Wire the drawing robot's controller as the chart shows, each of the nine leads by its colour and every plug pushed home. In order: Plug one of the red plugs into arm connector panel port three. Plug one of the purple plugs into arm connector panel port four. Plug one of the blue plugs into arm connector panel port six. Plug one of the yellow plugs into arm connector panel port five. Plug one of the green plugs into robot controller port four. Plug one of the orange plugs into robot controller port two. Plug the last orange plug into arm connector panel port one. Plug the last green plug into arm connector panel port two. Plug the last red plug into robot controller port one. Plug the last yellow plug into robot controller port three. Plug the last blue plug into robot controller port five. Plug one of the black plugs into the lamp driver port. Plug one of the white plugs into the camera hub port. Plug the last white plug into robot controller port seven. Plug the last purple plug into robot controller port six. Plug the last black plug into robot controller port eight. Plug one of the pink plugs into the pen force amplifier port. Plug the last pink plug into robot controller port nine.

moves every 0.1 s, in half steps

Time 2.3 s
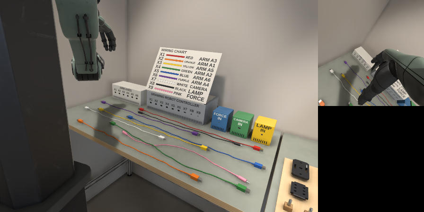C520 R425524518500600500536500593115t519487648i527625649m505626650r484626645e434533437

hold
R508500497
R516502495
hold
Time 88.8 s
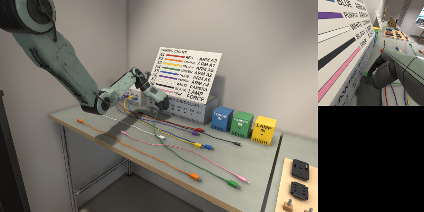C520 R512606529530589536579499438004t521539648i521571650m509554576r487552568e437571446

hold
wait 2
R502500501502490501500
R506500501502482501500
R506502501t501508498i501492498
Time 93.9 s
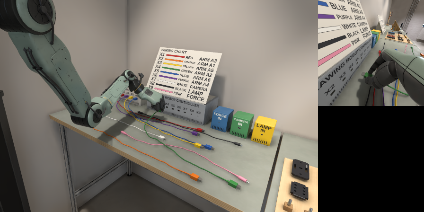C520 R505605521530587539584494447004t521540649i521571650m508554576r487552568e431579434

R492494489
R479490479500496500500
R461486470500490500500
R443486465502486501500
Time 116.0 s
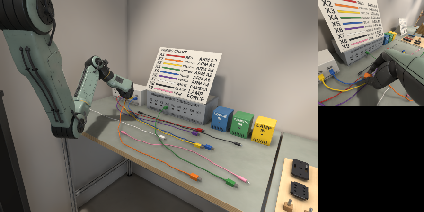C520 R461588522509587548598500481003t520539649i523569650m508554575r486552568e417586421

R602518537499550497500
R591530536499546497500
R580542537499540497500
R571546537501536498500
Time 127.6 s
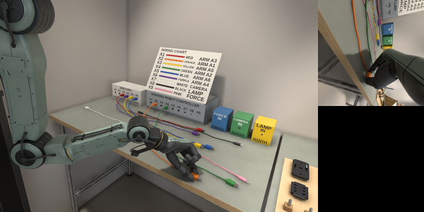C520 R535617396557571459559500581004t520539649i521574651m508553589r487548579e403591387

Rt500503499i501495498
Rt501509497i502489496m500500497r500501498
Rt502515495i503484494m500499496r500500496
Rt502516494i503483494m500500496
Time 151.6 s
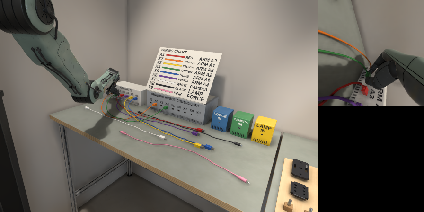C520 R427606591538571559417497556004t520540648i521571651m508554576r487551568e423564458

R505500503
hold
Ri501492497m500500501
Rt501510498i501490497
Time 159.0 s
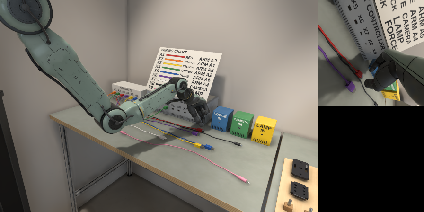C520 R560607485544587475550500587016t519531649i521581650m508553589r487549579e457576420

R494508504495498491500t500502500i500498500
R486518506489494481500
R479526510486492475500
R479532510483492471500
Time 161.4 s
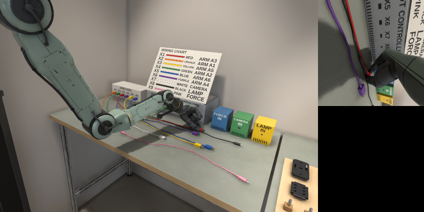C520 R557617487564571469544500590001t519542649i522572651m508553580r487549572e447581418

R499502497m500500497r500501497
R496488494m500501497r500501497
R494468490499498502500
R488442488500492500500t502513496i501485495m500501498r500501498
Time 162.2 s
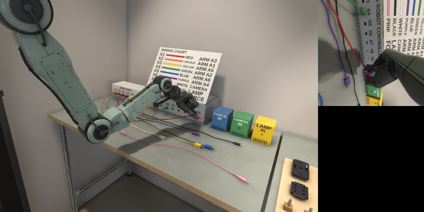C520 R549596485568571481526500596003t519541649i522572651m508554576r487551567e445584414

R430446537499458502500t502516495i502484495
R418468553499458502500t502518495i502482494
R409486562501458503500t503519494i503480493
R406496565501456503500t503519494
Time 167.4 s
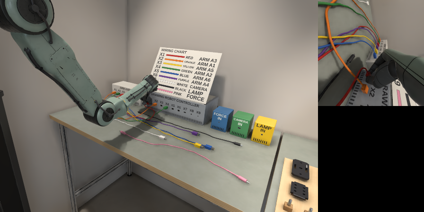C520 R488606551540572557420496561001t519542649i521571651m508554575r487551567e445576433

R518502513
hold
R516502512
hold
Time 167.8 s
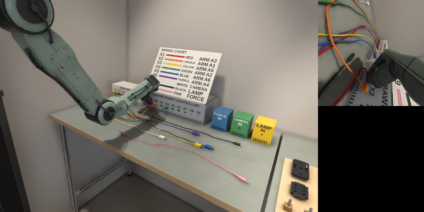C520 R488606551539572557420496560001t519542649i521571651m508554575r487551567e445575434

hold
R506500505500500500500t502517495i503482494
R498500499t500499500i500499500
R499500497i500501500
R501500498
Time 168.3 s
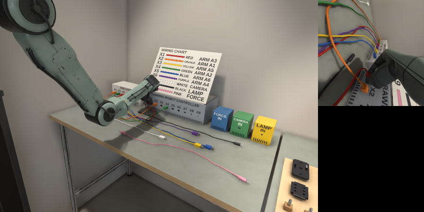C520 R488606551539572557420496560004t519540649i521573651m508554575r487551567e445576433

Rt501500500i500500499
Ri500500499
R500500500t500495499i499503499m500500501r500500501
Rt500493499i499505499m500500502r500498506
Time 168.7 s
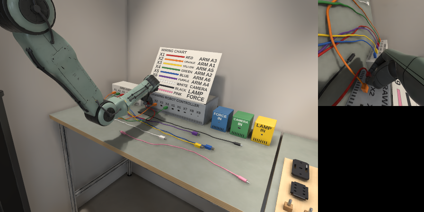C520 R488606551539572557420496560006t519539649i521575650m508554576r487551567e445576433

R498500499t500495500m500498508
R496500498t500496501i500501500m500499505r500499506
R498500499m499499508r500499506
R503500499m499500506r500499506
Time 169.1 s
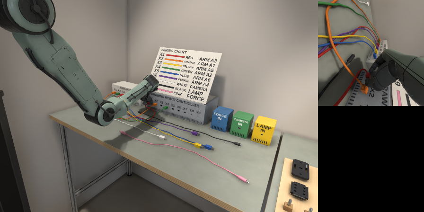C520 R488606551539572557420497560012t519535649i521579650m508552583r487549576e445576433

R503500499t501498500m500500506
hold
R497494496t501494500i499502500m500500502
R494480490500502500500t501493501
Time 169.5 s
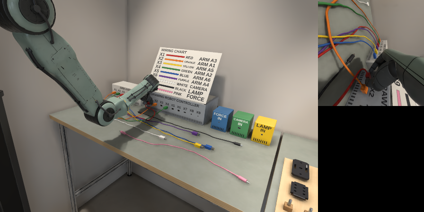C520 R488606551539572557420497560012t519534648i520579650m508552589r487548579e445576433

R490462479500506500500
R486446469499510502500t500496501i500501500
R488446452498518504500t500501500
R500454437500528504500
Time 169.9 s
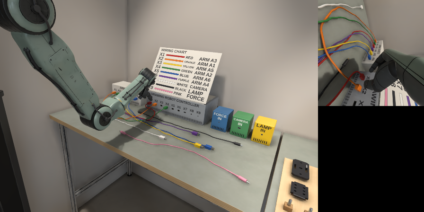C520 R485596543543573553425496566018t520529649i520580650m508552589r487548579e441580428

R519468425499534506500t500503499
R542486416496538507500
R558500410496540507500
R565506409497540505500
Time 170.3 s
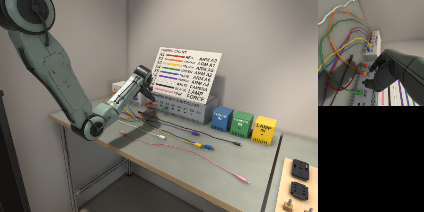C520 R494592524552576539447493584015t520532648i520580650m508552589r487548579e437585417

R567508408497540505500
R567508408497540505500
R567508408497540505500
R569508409496542507500
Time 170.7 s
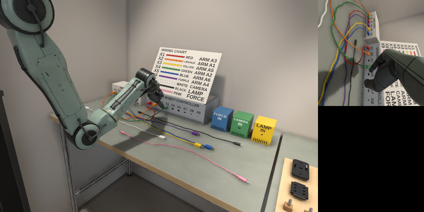C520 R509593503557579521475492596015t520532648i520580650m508552589r487548579e434587408

R570508407496542507500
R570510407497542505500
R570508407496542504500
R570508407496540504500
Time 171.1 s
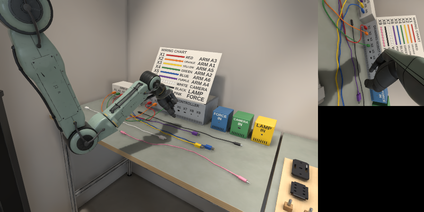C520 R524595482556583502506493600015t520532648i520580650m508552589r487548579e434588404

R572508408497540505500
R572510408496542507500
R571510410495542506500
R569514414496540504500
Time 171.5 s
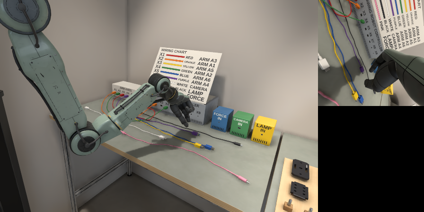C520 R539597461550585484536496593015t520532648i520580650m508552589r487548579e438588402

R559522425496536504500
R548530439498532504500
R534536459498524504500
R518536478497516501500
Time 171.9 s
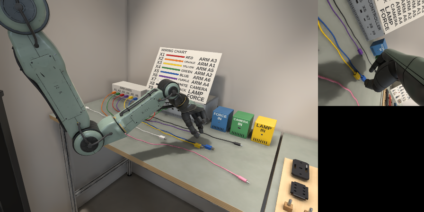C520 R549604447541587472557499582015t520532648i520580650m508552589r487548579e442587401

R509526491498508499500
R503512499
R500504500
hold
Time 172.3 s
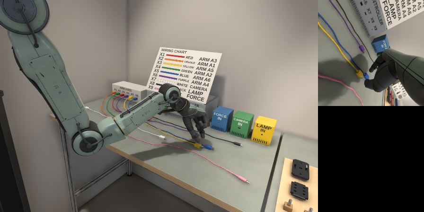C520 R550607446540587470560500580015t520532648i520580650m508552589r487548579e441587401

hold
hold
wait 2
R496508504493500492500t500499500
R491518509486500482500t500503499i501496499m500500499
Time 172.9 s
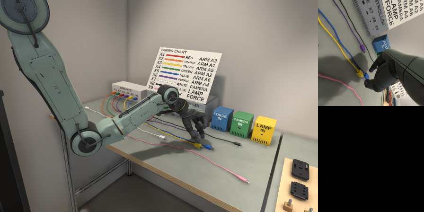C520 R550608446544584467560500580016t520532648i520580650m508552589r487548579e440588401

R485528513483498476500t499500500i500499500m500500501
R484532514480498472500t500501500i500499500m500500501
R488532512486498480500t500505499i500494499m500500498r500500498
R495528506494498490500t501512498i502488497m500499496r500500496
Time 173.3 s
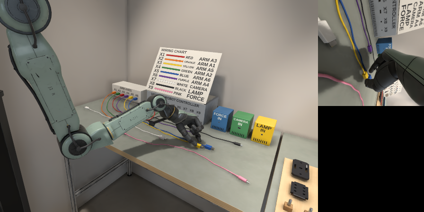C520 R548614448557571459559500581009t520536647i521575649m508552588r487548578e431590399

R499522502t500498501i500502501m500500501r500500501
R500516500t500495502
R498510499t500493502i498509502m500501502
Rt499498500i498507501
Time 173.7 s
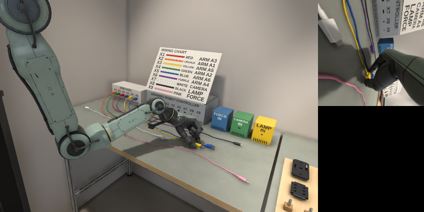C520 R547617448557571459559500581012t520533649i521576650m508552590r487548580e430590398

Ri499507501
Rt500504500i500501501
Rt500506500i500496500
Ri500495500
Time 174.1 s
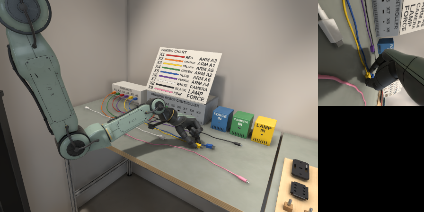C520 R547617448558571459559499581008t519537649i521577650m508553589r487548580e430590398

Rt500505500i501494500
Rt500504500i501494500
Rt500504500i501492500
Rt500500499i501493499
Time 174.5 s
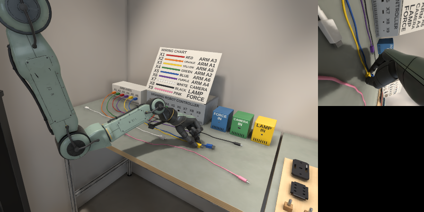C520 R548617449558571459559499581004t519540649i521574652m508553589r487548580e430590398

Rt501507498i502489497m500500499r500500499
Rt501515496i503483494m500500496r500500496
R500506496t502520494i504479492
Rm500500496r500500496
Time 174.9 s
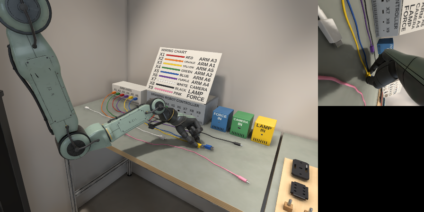C520 R548617449558571459559499581001t519542648i521572651m508553586r487549576e430590398

Rm500500496r500500497
Ri503479493m500500496r500500497
Rm500500496r500500497
Rm500500496r500501497
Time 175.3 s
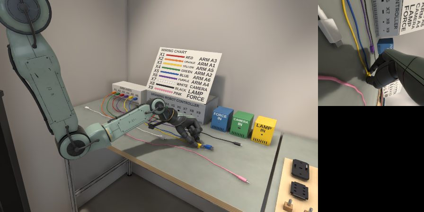C520 R548617449558571459559499581001t519542648i521572651m508553581r487549572e430590398

R499504497
R499490497m500500497r500501497
R499470497497498501500
R499440502499490502500m500501497r500501498
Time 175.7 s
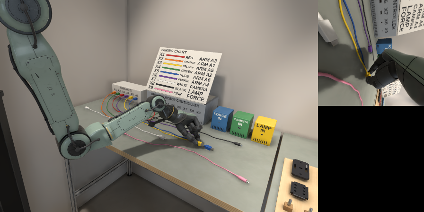C520 R547612448558570459557500582001t519542648i521572651m508553577r487550569e430590399

R494422508499484502500
R485410517500474500500r500502499
R475410528500464500500
R462426546499458502500
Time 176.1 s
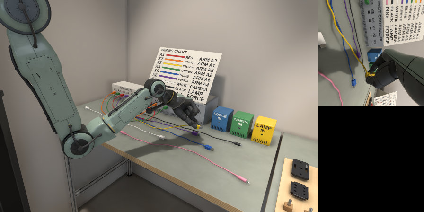C520 R543593454566570474537500593002t519542648i521572651m508554575r487552568e433589399

R450448565501454503500
R441470578501452503500
R437488587501450503500
R433496590501450503500
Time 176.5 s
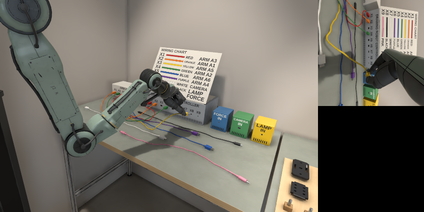C520 R530588473570571499501501600002t519542648i521572651m508554575r487552568e434589401

R433498592502450501500
R434500593502450501500
R434502593501450503500
R434502593501450503500
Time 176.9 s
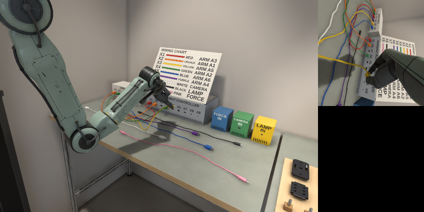C520 R515588494566571524464501593002t519542648i521572651m508554575r487552568e435588405

R436504593501450503500
R438514590501450503500
R442528585501450503500
R455544583503454504500
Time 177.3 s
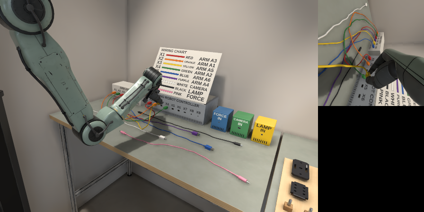C520 R502592514552572546433501574002t519542648i521572651m508554575r487552568e440585413

R470554579503458504500
R487556572501464503500
R503552562502474501500
R512540548502486501500
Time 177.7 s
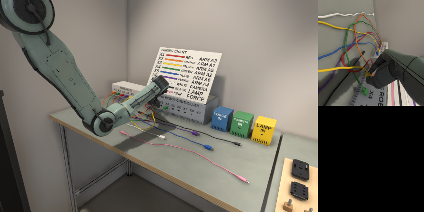C520 R500604530539572557418499557002t519542648i521572651m508554575r487552568e446580421

R515526534500494500500
R509512518
hold
hold
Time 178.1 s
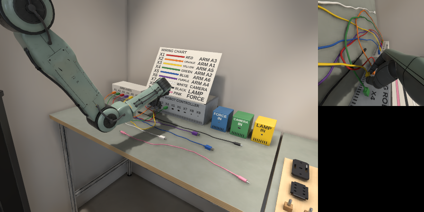C520 R502607533539572558417500556002t519542648i521572651m508554575r487552568e449578425

hold
hold
R502500501
hold
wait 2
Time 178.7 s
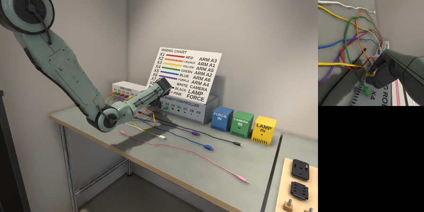C520 R502607533539572558417500556002t519542648i521572651m508554575r487552568e449578425

R501500503505504503500
R502500505512508504500t502517495i503480493
R504500506513510502500
R503498508513510502500
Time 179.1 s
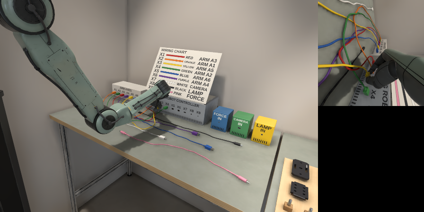C520 R502606534540569560420494560002t519541649i521571651m508554575r487552568e448579423

R503498508
R504500506
R504500504
R504500504
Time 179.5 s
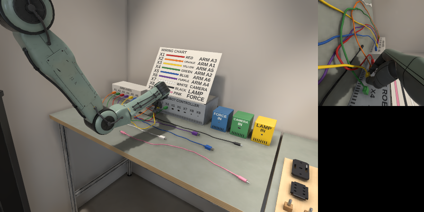C520 R503606536541567561422492562002t518541649i521571651m508554575r487552568e448579423

R504500504
R503500504t503517495i503482494
R503500504
hold
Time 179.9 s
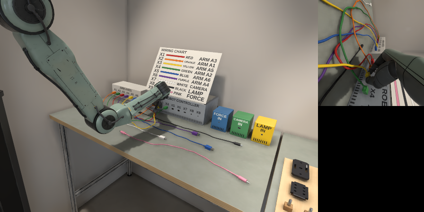C520 R504606537541567561421492561002t519541649i521571651m508554575r487552568e448579424

hold
hold
Rt504526491i505474490m500500501
Rt504532487i506467486
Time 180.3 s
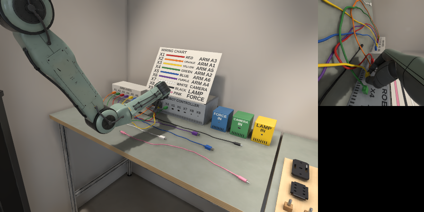C520 R504606537541567561422492562001t520542649i526571651m508554576r487552568e448579424

R503500504t504533486i504466484
R503502504500498500500
R506500505t505532486
R509500509500496500500
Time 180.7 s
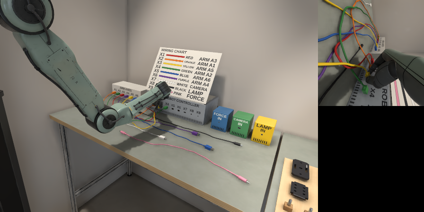C520 R504606537540567562421492561001t519542649i522571651m508554576r487552568e449578424

R510500512
R512500512500496500500
R513500513
R513502513501498498500
